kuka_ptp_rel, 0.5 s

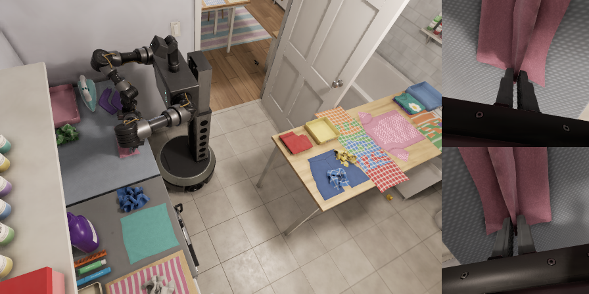R joints 109 -10 -114 121 -70 -11 -49, 413 -3 877, 32 -1 -95, 95 -4 32, 8. L joints 110 25 -124 142 -66 -25 109, 419 212 877, 32 -1 -95, -95 3 -32, 8. Torso joints 680. Base. Camera 385 1174 2238, -30 -48 -83, -90 42 9

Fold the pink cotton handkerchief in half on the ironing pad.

R: PTP_REL {A1 -1.14, A2 -1.16, A3 -1.10, A4 0.29, A5 -0.35, A6 -2.07, A7 1.58}
R: GRIP(7.7)
L: PTP_REL {A1 -1.69, A2 -0.81, A3 -0.85, A4 0.52, A5 -0.55, A6 -3.16, A7 1.49}
L: GRIP(7.9)
